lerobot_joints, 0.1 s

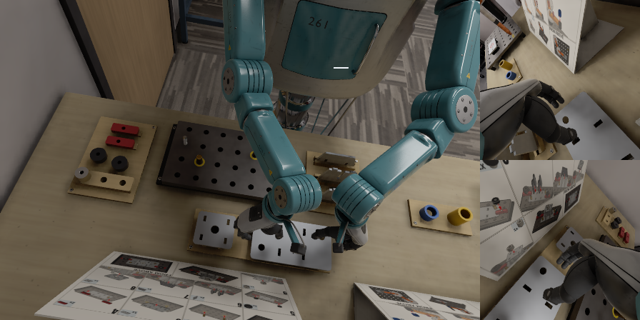R joints 51 -8 -27 51 1 -103 115, 546 -90 71, 1 37 -93, -1 -93 -37, 57, tips 15 11 124, 21 83 126, 4 82 126. L joints 63 3 -68 53 44 -97 135, 533 70 69, -1 -38 -93, -1 -93 38, 57, tips 15 -11 125, 24 -83 125, 6 -83 125. Torso joints 415. Base. Camera 766 -187 800, -49 2 -87, -12 99 10
{"right_j1.pos": 50.9, "right_j2.pos": -8.2, "right_j3.pos": -27.5, "right_j4.pos": 50.9, "right_j5.pos": 1.1, "right_j6.pos": -103.5, "right_j7.pos": 114.7, "right_grip.pos": 59, "right_thumb_x.pos": 15.1, "right_thumb_y.pos": 10.9, "right_thumb_z.pos": 124.4, "right_index_x.pos": 21.2, "right_index_y.pos": 82.9, "right_index_z.pos": 125.8, "right_middle_x.pos": 4.5, "right_middle_y.pos": 82.4, "right_middle_z.pos": 125.5, "left_j1.pos": 63.0, "left_j2.pos": 2.7, "left_j3.pos": -67.7, "left_j4.pos": 53.1, "left_j5.pos": 43.6, "left_j6.pos": -97.3, "left_j7.pos": 134.5, "left_grip.pos": 59, "left_thumb_x.pos": 15.4, "left_thumb_y.pos": -10.7, "left_thumb_z.pos": 124.5, "left_index_x.pos": 23.9, "left_index_y.pos": -82.5, "left_index_z.pos": 125.3, "left_middle_x.pos": 6.2, "left_middle_y.pos": -83.2, "left_middle_z.pos": 125.3, "t1.pos": 414.8, "forward.pos": 0.0, "left.pos": 0.0, "turn_left.pos": 0.0}

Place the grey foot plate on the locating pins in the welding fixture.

{"right_j1.pos": 51.3, "right_j2.pos": -8.3, "right_j3.pos": -28.5, "right_j4.pos": 47.7, "right_j5.pos": 2.0, "right_j6.pos": -100.6, "right_j7.pos": 115.4, "right_grip.pos": 59, "right_thumb_x.pos": 15.1, "right_thumb_y.pos": 10.7, "right_thumb_z.pos": 124.4, "right_index_x.pos": 21.2, "right_index_y.pos": 83.0, "right_index_z.pos": 125.8, "right_middle_x.pos": 4.0, "right_middle_y.pos": 83.1, "right_middle_z.pos": 125.4, "left_j1.pos": 62.4, "left_j2.pos": 1.4, "left_j3.pos": -68.1, "left_j4.pos": 50.0, "left_j5.pos": 42.9, "left_j6.pos": -95.1, "left_j7.pos": 133.7, "left_grip.pos": 59, "left_thumb_x.pos": 15.4, "left_thumb_y.pos": -11.0, "left_thumb_z.pos": 124.5, "left_index_x.pos": 23.9, "left_index_y.pos": -82.7, "left_index_z.pos": 125.3, "left_middle_x.pos": 6.2, "left_middle_y.pos": -83.4, "left_middle_z.pos": 125.3, "t1.pos": 415.4, "forward.pos": -0.1, "left.pos": -0.2, "turn_left.pos": 0.0}
